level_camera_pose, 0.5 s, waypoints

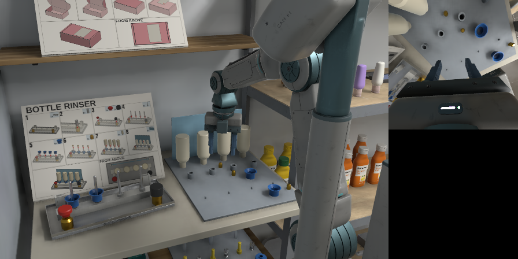R 87 502 1050, -1 100 1, 99 1 -16, 58. Base. Camera 633, 0 38 93, 100 0 0
R522626512499600501599501484058 B500500500

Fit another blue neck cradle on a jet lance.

R547642524500600501599500484058
